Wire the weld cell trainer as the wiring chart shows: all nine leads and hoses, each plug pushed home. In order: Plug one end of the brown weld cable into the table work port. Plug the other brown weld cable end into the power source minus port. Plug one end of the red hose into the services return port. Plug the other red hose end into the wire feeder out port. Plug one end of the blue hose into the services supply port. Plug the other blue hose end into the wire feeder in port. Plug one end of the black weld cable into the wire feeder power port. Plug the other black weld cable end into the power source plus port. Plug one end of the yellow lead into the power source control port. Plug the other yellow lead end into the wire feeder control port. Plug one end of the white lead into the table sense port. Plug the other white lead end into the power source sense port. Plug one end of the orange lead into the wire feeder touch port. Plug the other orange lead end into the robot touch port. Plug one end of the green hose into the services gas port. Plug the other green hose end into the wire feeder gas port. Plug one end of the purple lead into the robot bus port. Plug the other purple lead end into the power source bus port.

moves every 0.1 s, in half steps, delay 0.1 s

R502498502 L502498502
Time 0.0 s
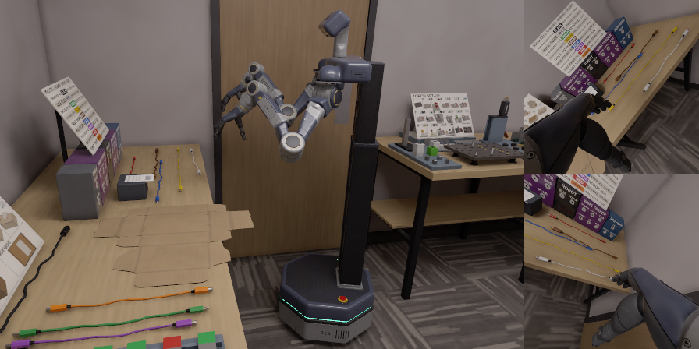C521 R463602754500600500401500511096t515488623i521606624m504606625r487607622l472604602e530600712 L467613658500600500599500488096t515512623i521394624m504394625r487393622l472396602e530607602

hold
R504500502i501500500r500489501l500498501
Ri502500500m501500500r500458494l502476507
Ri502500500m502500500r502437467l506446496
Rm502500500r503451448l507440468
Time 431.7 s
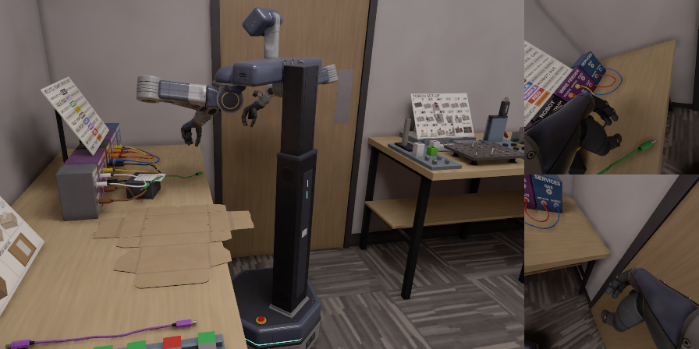C521 R482627781487598483421500561029t515525624i524569625m506569625r490540566l479540559e583555765 L421630688497599510585508448023t515472624i524434625m506434626r490459566l479461559e395557615

hold
hold
hold
hold
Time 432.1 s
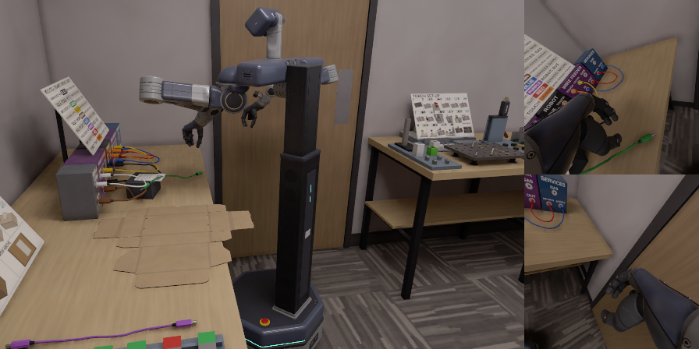C521 R481627780487598483420500560029t515525624i524569625m506569625r490540566l479540559e584555764 L422630686497600509586507449023t515472624i524434625m506434626r490459566l479461559e399557609

hold
hold
hold
hold
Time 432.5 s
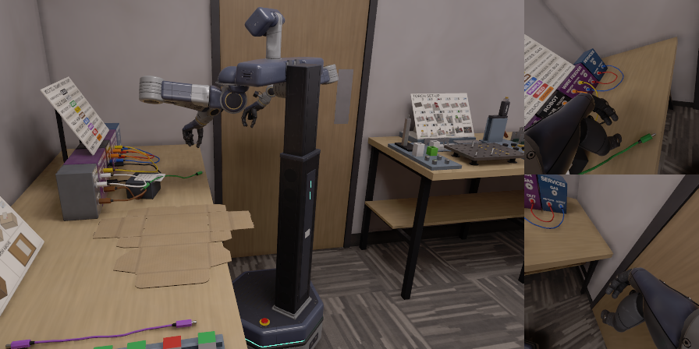C521 R482627779487598483420500560029t515525624i524569625m506569625r490540566l479540559e584555763 L422630686497600509586507449023t515472624i524434625m506434626r490459566l479461559e399557609

L500504500
L501518497
R503498496 L501536497
L501554497e495542509
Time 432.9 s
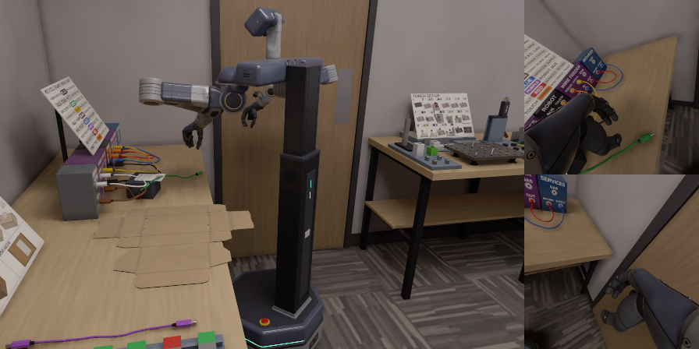C521 R481627780487598483420500560029t515525624i524569625m506569625r490540566l479540559e584555764 L422633686497600509586507449023t515472624i524434625m506434626r490459566l479461559e399559610

Re498502501 L499568498e495548513
L499576498e497550512
L500574500e499550512
L502558499e501542506
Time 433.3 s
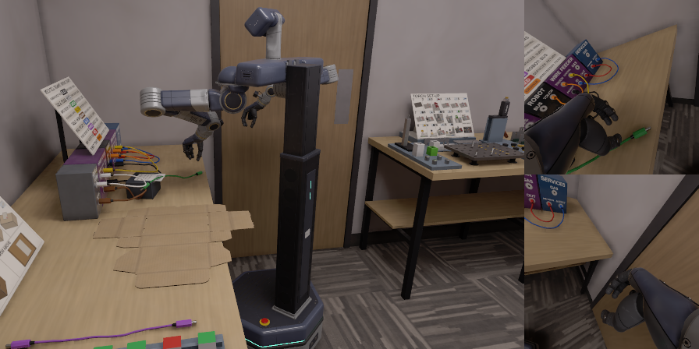C521 R481627780487598483420500560029t515525624i524569625m506569625r490540566l479540559e584555763 L422648686497600509586507449023t515472624i524434625m506434626r490459566l479461559e398569612

L501538497e502528504
L501520497e501514502
L501510497e500506500
L501504497
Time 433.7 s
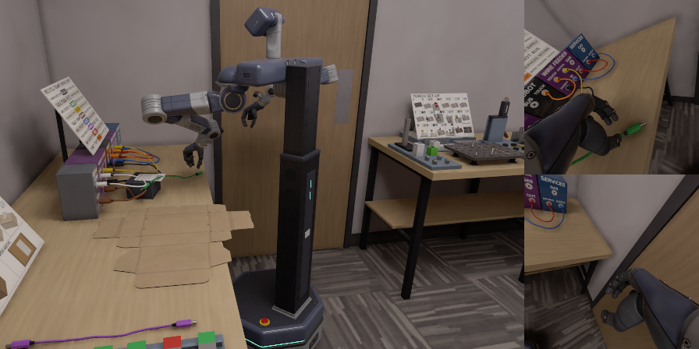C521 R481627780487598483420500560029t515525624i524569625m506569625r490540566l479540559e584555763 L422656686497600509586507449023t515472624i524434625m506434626r490459566l479461559e399576613

hold
hold
L508508507502498499500
L514516516502496499500
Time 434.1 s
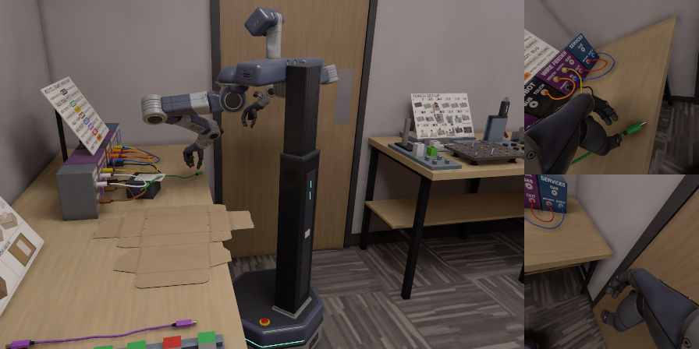C521 R481627780487598483420500560029t515525624i524569625m506569625r490540566l479540559e584555763 L422656686497600509586507450023t515472624i524434625m506434626r490459566l479461559e399576614

L516524519500496500500
L513528518500496500500
L510532511e503524525
L505530502
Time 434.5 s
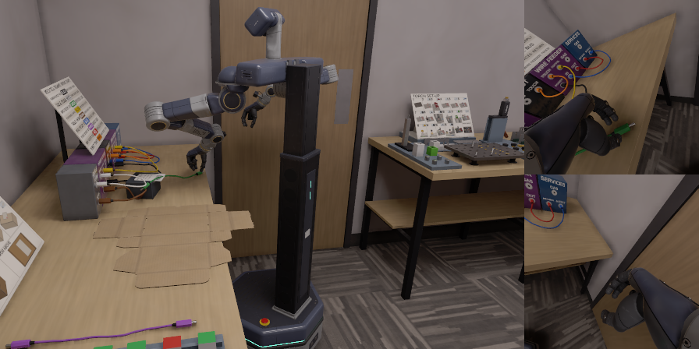C521 R481627780487598483420500560029t515525624i524569625m506569625r490540566l479540559e584555763 L425662691497599510588507452023t515472624i524434625m506434626r490459566l479461559e399584619

L502526499
L501520497
hold
Lt500497501i499505500m501505500
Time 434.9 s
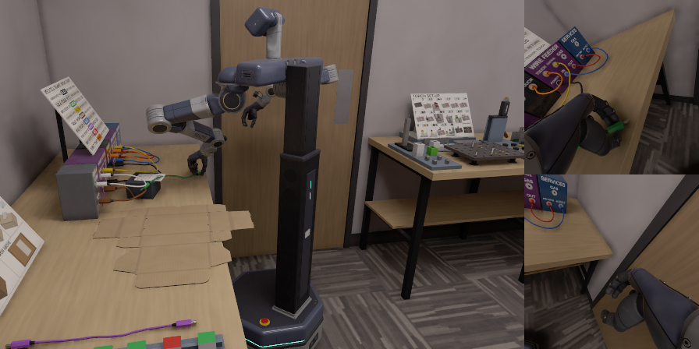C521 R482627779487598483420500560029t515525624i524569625m506569625r490540566l479540559e584555763 L425667691498599510587507452022t515471624i524434625m506434626r490459566l479461559e400587621

Lt500497501m501506500
Lt500496501i500506500m500506500
Lt500494500i500506500m500506500
Lt500493500i500506500m500506500
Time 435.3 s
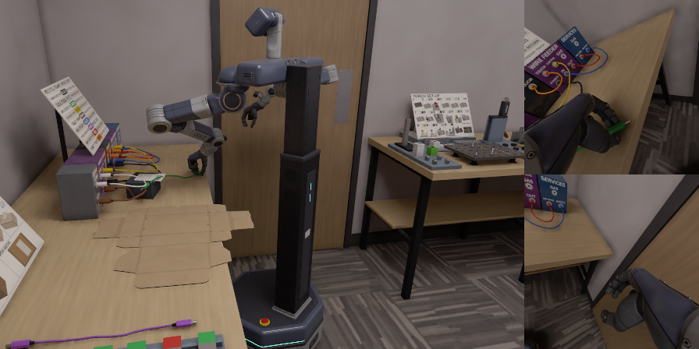C521 R482627780487598483420500560029t515525624i524569625m506569625r490540566l479540559e584555764 L426666691498599510587506452014t515470625i524440626m506440626r490459566l479461559e400587621

Lt500496499i500506499m500507499
Lt501490497i499504499m499504498r500500499
Lt502482494i498506497m499506496r500500497l500500498
Lt503475491i498508496m499508494l501500497
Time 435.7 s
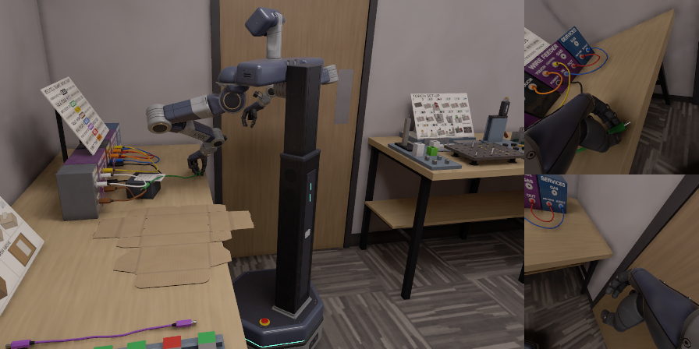C521 R482627780487598483420500560029t515525624i524569625m506569625r490540566l479540559e584555764 L426666691498599510587506452011t515470625i524443626m506443626r490459565l479461559e400587621

Lm500508495r500500497
Li498509497m500509496r500500497l501499497
Lt502477492i498510497
Lr500500497l500500498
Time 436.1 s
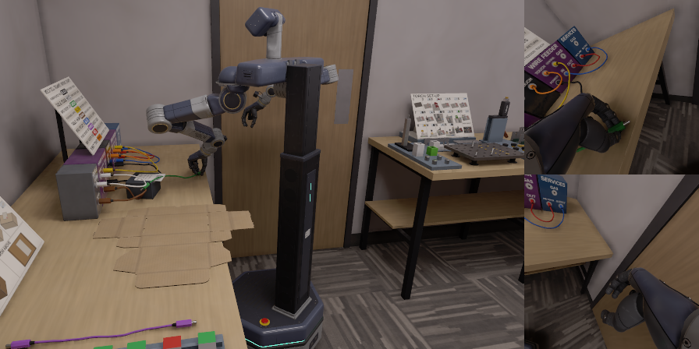C521 R482627779487598483420500560029t515525624i524569625m506569625r490540566l479540559e584555764 L426667691498600510587506452010t515467625i523443625m507443625r491459561l479460555e400587621

Ll500500498
Li498510496r499500497l500500498
L496504497
L496494495r500499498l500499498
L494478492
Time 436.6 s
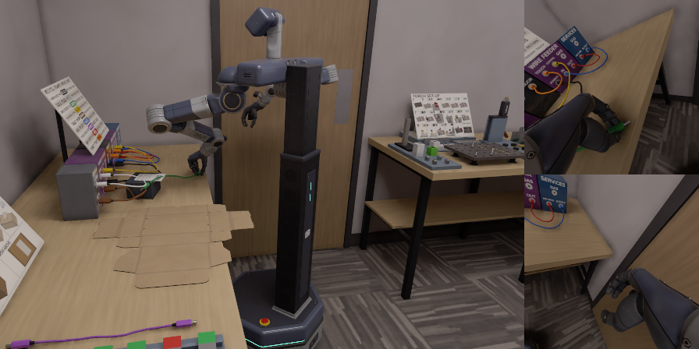C521 R482627780487598483420500560029t515525624i524569625m506569625r490540566l479540559e584555764 L425666691498600510587506452009t515467625i523443626m507443626r490460558l479460553e400587621

L494456487503498501500
L495442480505496497500m498510495r499499499l500499499e494460468
L494432474511496495500e496446449
L492424468514494493500e503440430
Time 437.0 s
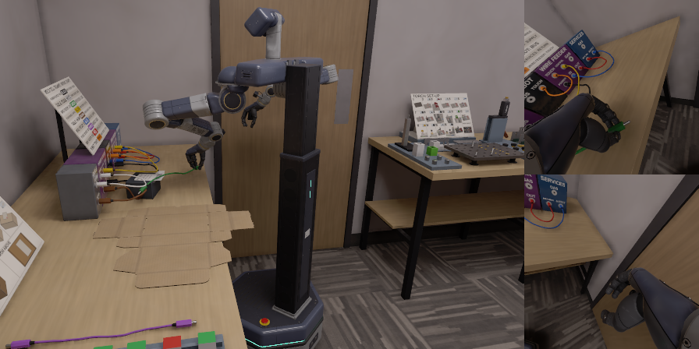C521 R481627780487598483420500560029t515525624i524569625m506569625r490540566l479540559e584555763 L424657688499599513588507454009t514467625i523443626m506443626r490458556l478459551e399581616

L488420466516492492500e515442418
L488422461518492492500e527438406
L489424463518492492500e537434403
L490430465516492492500e544434415
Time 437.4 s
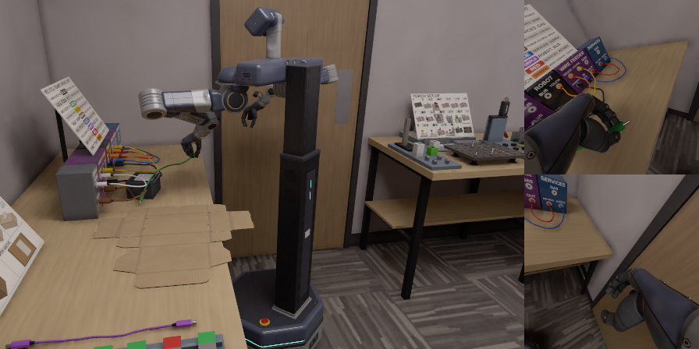C521 R481627780487598483420500560029t515525624i524569625m506569625r490540566l479540559e584555763 L421639681504597525591507460009t514467625i523443626m505443625r490458556l478458551e402568598

L492446473513494494500
L496462482509496496500
L498478490506498499500
L497488495
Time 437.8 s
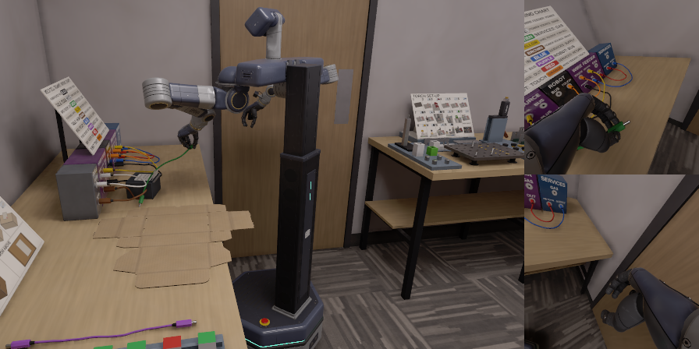C521 R482627779487598483420500560029t515525624i524569625m506569625r490540566l479540559e584555763 L420628676506594534593507465009t514467625i523443626m505443625r490458556l478458551e411556583

hold
L501498497
hold
hold
hold
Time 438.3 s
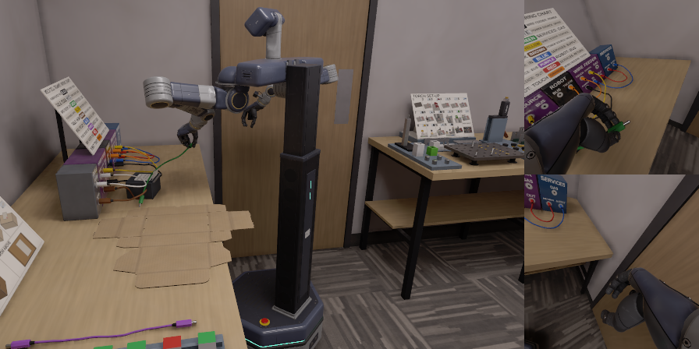C521 R481627780487598483420500560029t515525624i524569625m506569625r490540566l479540559e584555764 L420627676506594535593507465009t514467625i523443626m505443625r490458556l478458551e412555581

B494503500
B484509500
B474516500
B465522501
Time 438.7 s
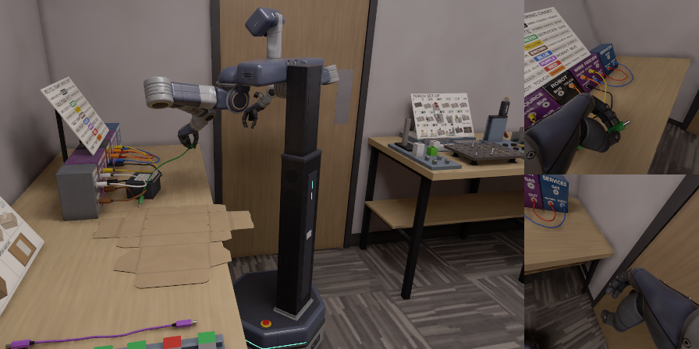C521 R483628776488598482420501560029t515525624i524569625m506569625r490540566l479540559e586555760 L422628673506594534593507465009t514467625i523443626m505443625r490458556l478458551e414555578

B456527501
L501500493502500499500 B450530501
B447532501
B447533501
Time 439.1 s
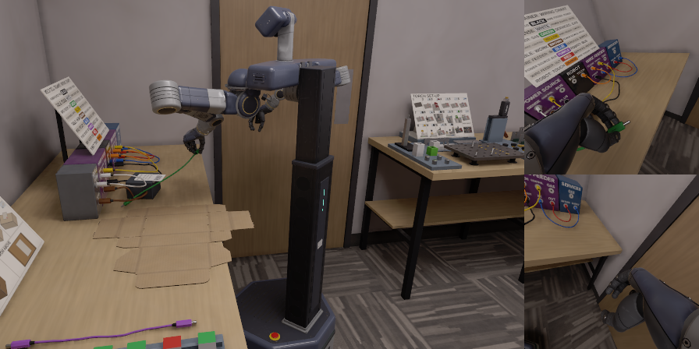C521 R494627753487598483420500560029t515525624i524569625m506569625r490540566l479540559e595555741 L432627650506594535593507465009t514467625i523443626m505443625r490458556l478458551e424555558

B449532501
B452529501
B458525501
B466521500
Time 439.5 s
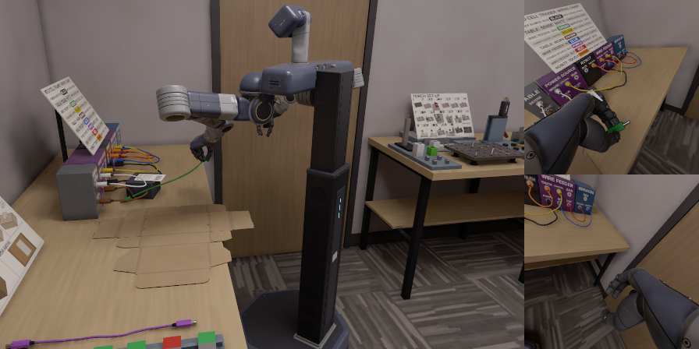C521 R505627730487598483420500560029t515525624i524569625m506569625r490540566l479540559e606555718 L444627626506593535594507465009t514467625i523443626m505442626r490458556l478458551e436555534

B475515500
B485509500
hold
hold
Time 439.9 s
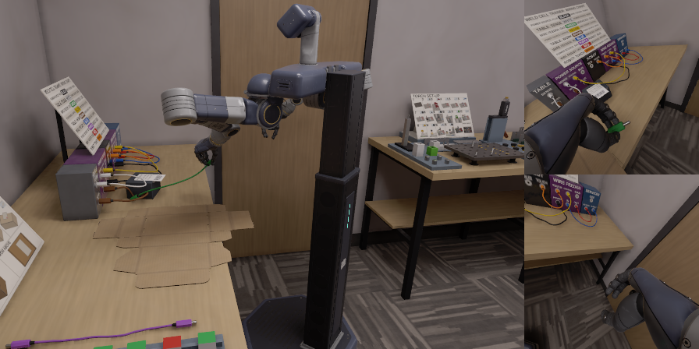C521 R510626719487598483420500560029t515525624i524569625m506569625r490540566l479540559e612555705 L449627616506593535594507465009t514467624i523443626m505442626r490458556l478458551e442555522

L498500505
hold
hold
hold
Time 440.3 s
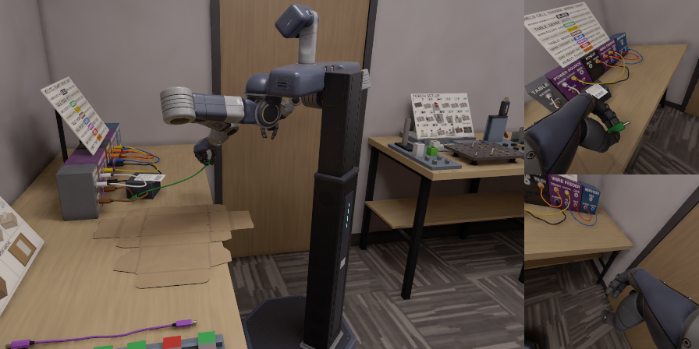C521 R509627721488598483420500560029t515525624i524569625m506569625r490540566l479540559e612555706 L448627618506594535594507465009t514467624i523443626m505442626r490458556l478458551e442555522

hold
hold
hold
hold
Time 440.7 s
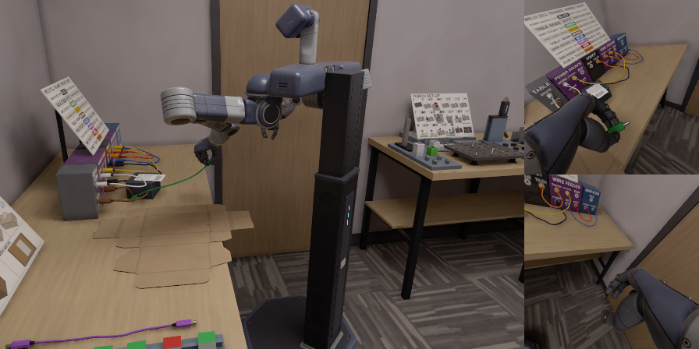C521 R510627721487598483420500560029t515525624i524569625m506569625r490540566l479540559e612555705 L449627617506594535594507465009t514467624i523443626m505442626r490458556l478458551e442555522

Lt502478493i498511496r500499499
hold
hold
hold
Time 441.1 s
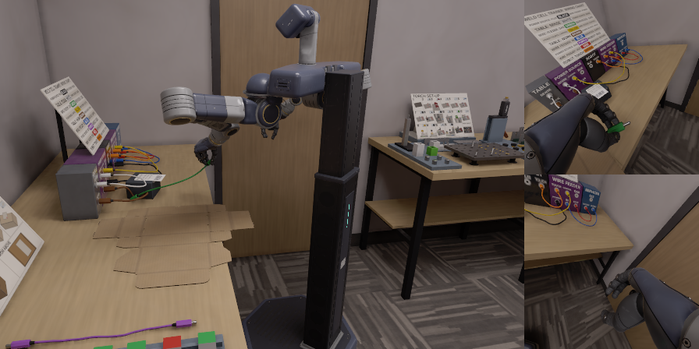C521 R510627721487598483420500560029t515525624i524569625m506569625r490540566l479540559e612555705 L449627617506594535594507465009t513467625i523443625m505442626r490457556l478458551e442555522

hold
hold
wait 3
Lt504478492e502510495
Le508534483
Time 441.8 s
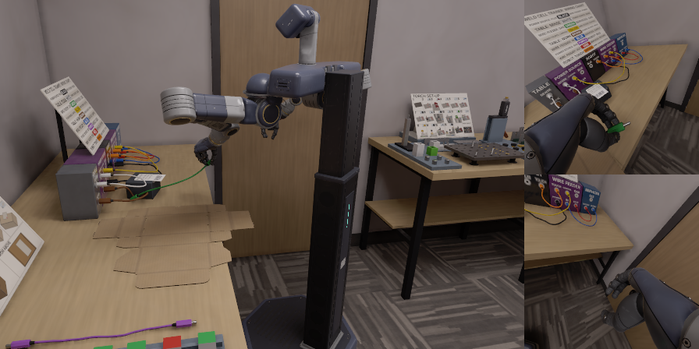C521 R510627721487598483420500560029t515525624i524569625m506569625r490540566l479540559e612555705 L449627617506594535594507465009t513467625i523443625m505442626r490457556l478458550e442555522

Le513554476
Le515558475
Le517556479
L502492499500502500500e516538486
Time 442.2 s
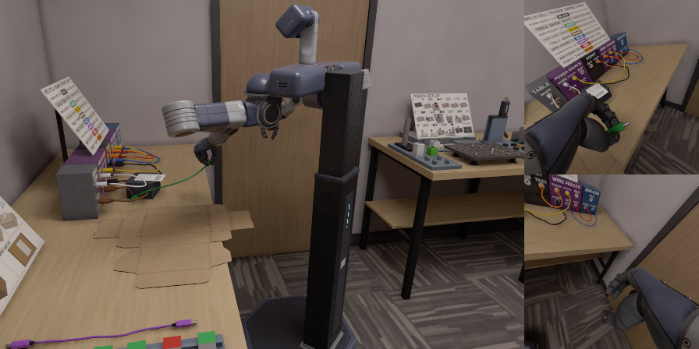C521 R510627721487598483420500560029t515525624i524569625m506569625r490540566l479540559e612555705 L449627617506594535594507465009t513467625i523443625m505442626r490457556l478458550e445565517

L502476504502506499500
L500456509504510498500
L500440513504512498500
L501428517504514498500
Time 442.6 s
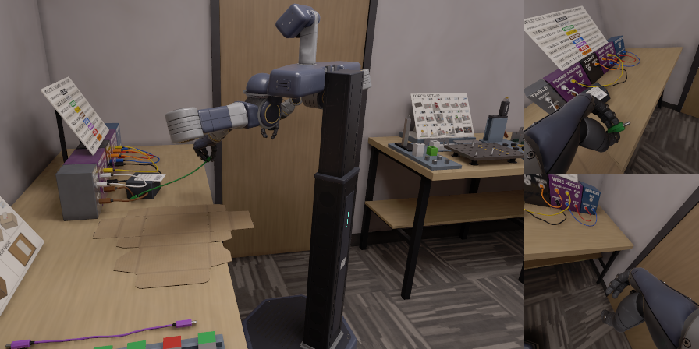C521 R510627721487598483420500560029t515525624i524569625m506569625r490540566l479540559e612555705 L448622618508593536592507461009t513467625i523443625m505442626r490457556l478458550e447565514

L501424522504516498500
L498428529506512499500e503458505
L494442540e474494530
L489462553502496499500e441520563
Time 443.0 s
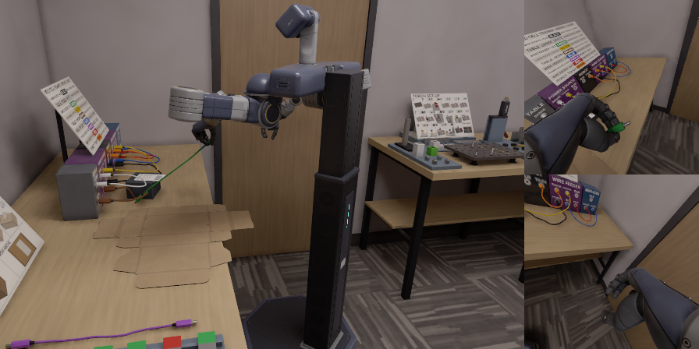C521 R510627721487598483420500560029t515525624i524569625m506569625r490540566l479540559e612555705 L448606623512592538588508452009t513467625i523443625m505442626r490457556l478458550e449552515

L485482568501484497500e423514601
L484494580500476500500
L483502587499472503500
L483504587499470503500
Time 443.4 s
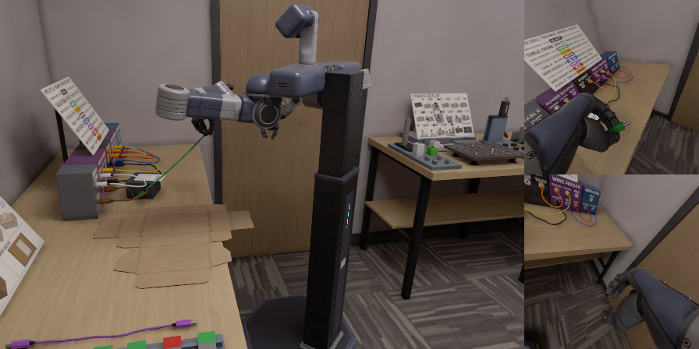C521 R509627721488598483420500560029t515525624i524569625m506569625r490540566l479540559e612555705 L445601638510592539592507461009t513467625i523443625m505442626r490457556l478458550e434553535

L483506583498470501500e474486635
L485506568498474501500
L489504549499482503500t505478492m500511495
L492500530501488502500
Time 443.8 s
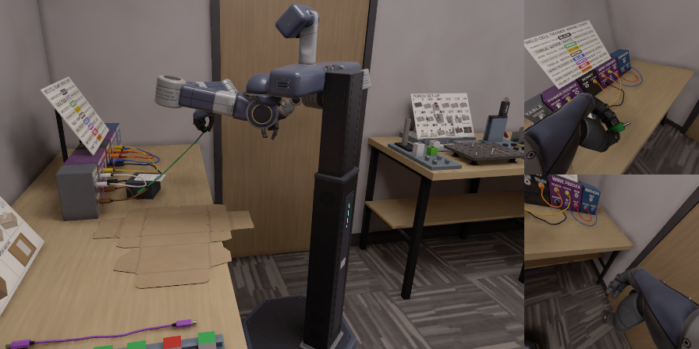C521 R510627721487598483420500560029t515525624i524569625m506569625r490540566l479540559e612555705 L440603656501592539598507481009t513467625i523443625m505442626r490457556l478458550e428551564

L496500515500492500500
L500500504
L503498501
L502498499
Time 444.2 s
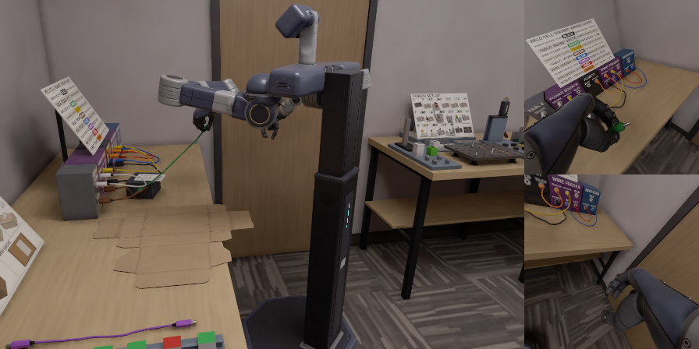C521 R510627721487598483420500560029t515525624i524569625m506569625r490540566l479540559e613555705 L439603661498592538599507488009t513467625i523443625m506442626r490457556l478458550e428551571

hold
hold
hold
hold
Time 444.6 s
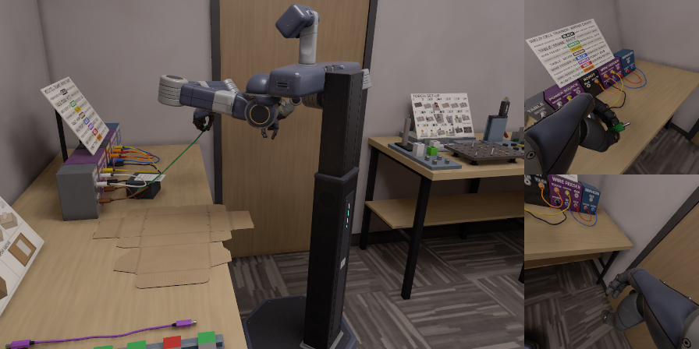C521 R510627721487598483420500560029t515525624i524569625m506569625r490540566l479540559e613555705 L439603661498592538599507488009t513467625i523443625m506441626r490457556l478458550e428551571

hold
Lt506478492m499512494
hold
hold
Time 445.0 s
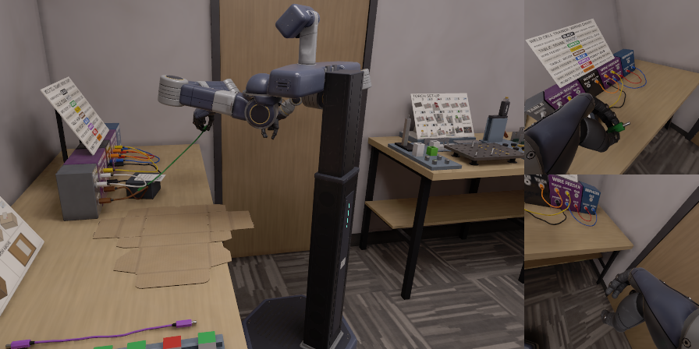C521 R510627721487598483420500560029t515525624i524569625m506569625r490540566l479540559e613555705 L439603661498592538599507487009t513467625i523443625m506442626r490457556l478458550e428551571

hold
hold
hold
hold
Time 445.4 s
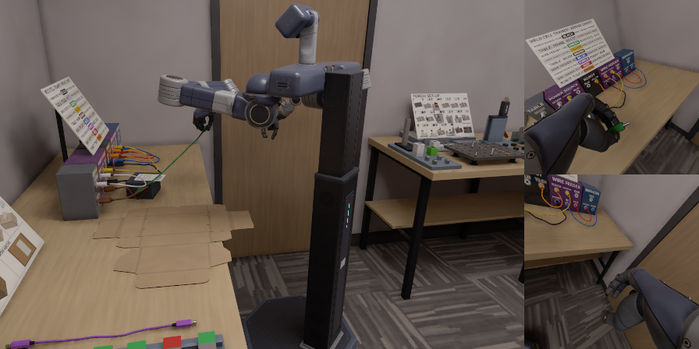C521 R510627721487598483420500560029t515525624i524569625m506569625r490540566l479540559e613555705 L439603661498592538599507487009t513467625i523443625m505442626r490457556l478458550e428551571

hold
hold
Lt507478492
hold
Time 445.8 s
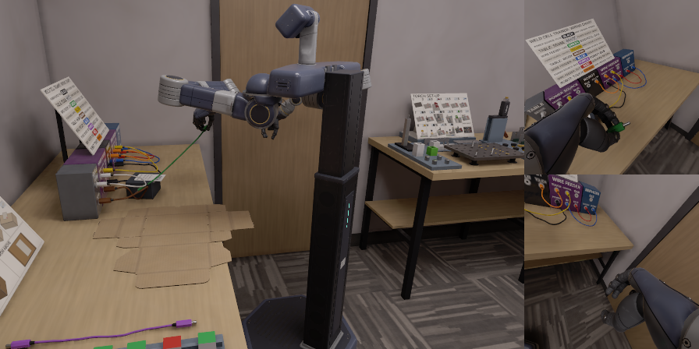C521 R510627721487598483420500560029t515525624i524569625m506569625r490540566l479540559e613555705 L439603661498592538599507487009t513467625i523443625m505442626r490457556l478458550e428551571

hold
hold
hold
hold
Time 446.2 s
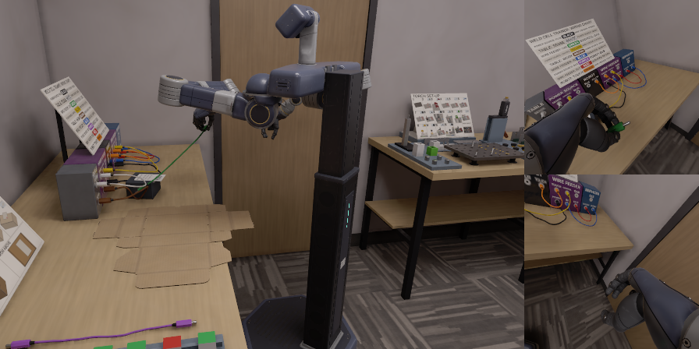C521 R510627721487598483420500560029t515525624i524569625m506569625r490540566l479540559e613555705 L439603661498592538599507487009t514467625i523443626m505442626r490457556l478458550e428551571

hold
hold
hold
hold
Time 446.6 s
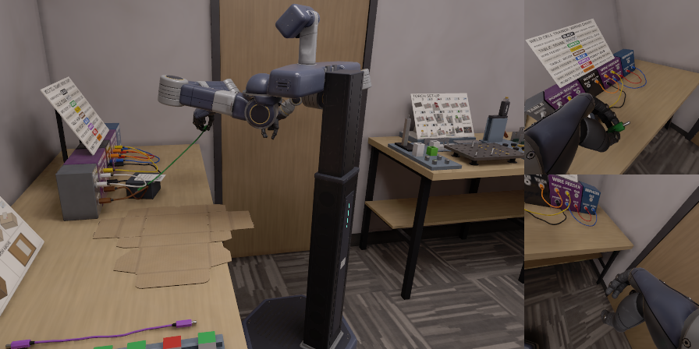C521 R510627721487598483420500560029t515525624i524569625m506569625r490540566l479540559e613555705 L439603661498592538599507487009t514467625i523443626m505442626r490457556l478458550e428551571

hold
hold
hold
hold
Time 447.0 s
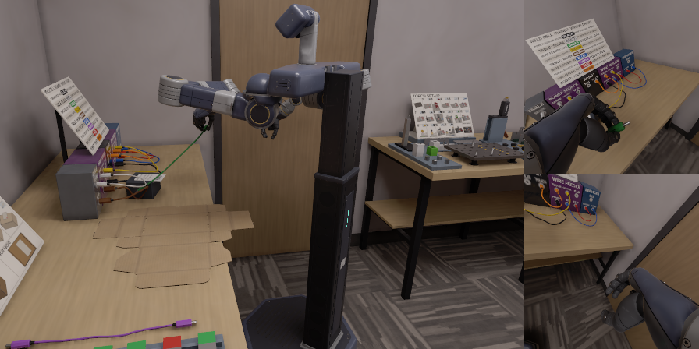C521 R510627721487598483420500560029t515525624i524569625m506569625r490540566l479540559e613555705 L439603661498592538599507487009t514467625i523443626m505442626r490457556l478458550e428551571

hold
hold
hold
hold
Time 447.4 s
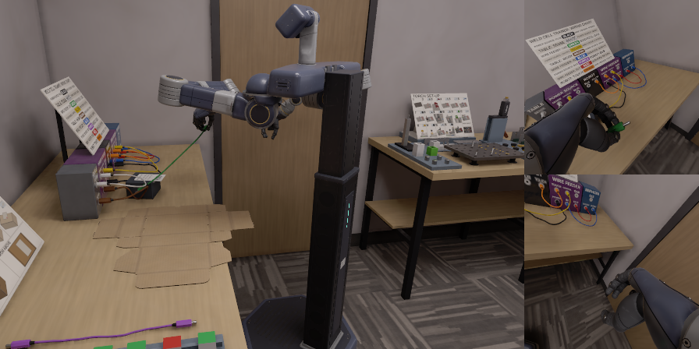C521 R510627721487598483420500560029t515525624i524569625m506569625r490540566l479540559e613555705 L439603661498592538599507487009t514467625i523443626m505442626r490457556l478458550e428551571

hold
hold
hold
hold
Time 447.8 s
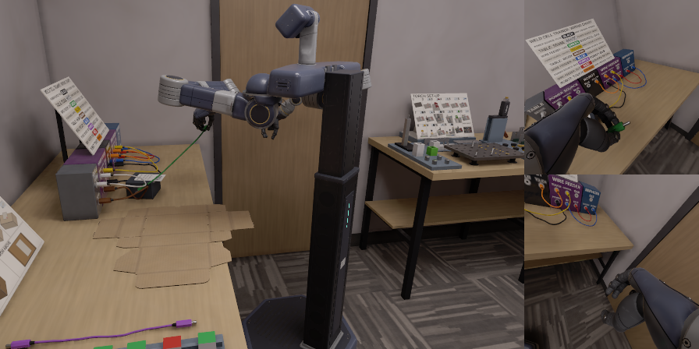C521 R510627721487598483420500560029t515525624i524569625m506569625r490540566l479540559e613555705 L439603661498592538599507487009t514467625i523443626m505442626r490457556l478458550e428551571

hold
hold
hold
hold
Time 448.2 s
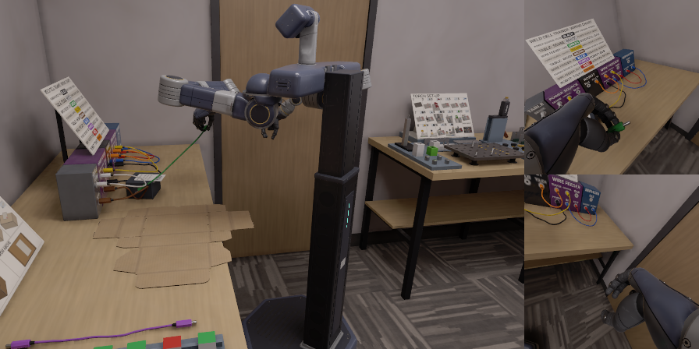C521 R510627721487598483420500560029t515525624i524569625m506569625r490540566l479540559e613555705 L439603661498592538599507487009t514467625i523443626m505442626r490457556l478458550e428551571

hold
hold
hold
hold
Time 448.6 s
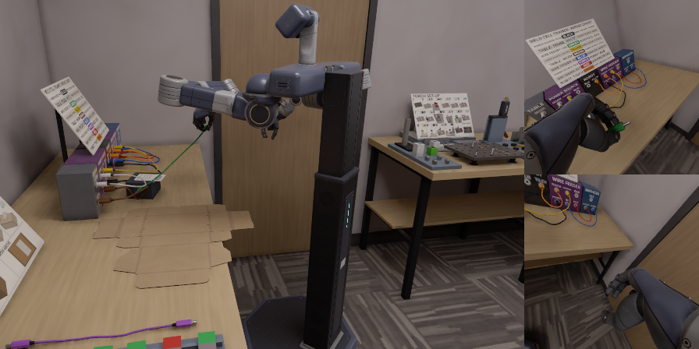C521 R510627721487598483420500560029t515525624i524569625m506569625r490540566l479540559e613555705 L439603661498592538599507487009t514467625i523443626m505442626r490457556l478458550e428551571

hold
hold
hold
hold
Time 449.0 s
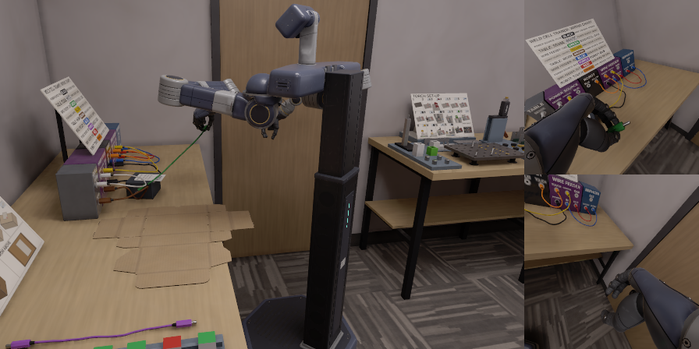C521 R510627721487598483420500560029t515525624i524569625m506569625r490540566l479540559e613555705 L439603661498592538599507487009t514467625i523443626m505442626r490457556l478458550e428551571

hold
hold
hold
hold
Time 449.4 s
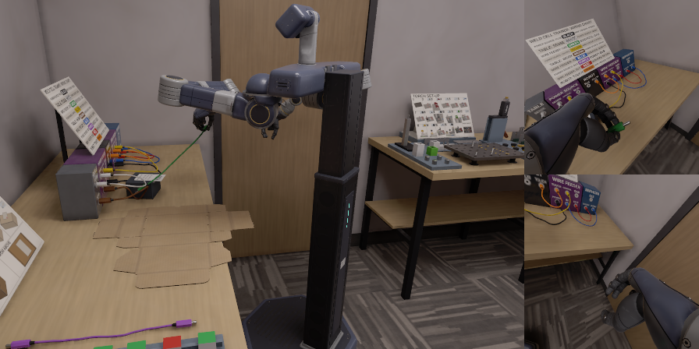C521 R510627721487598483420500560029t515525624i524569625m506569625r490540566l479540559e613555705 L439603661498592538599507487009t514467625i523443626m505442626r490457556l478458550e428551571

hold
hold
hold
Lt506479493i498511495m500512494
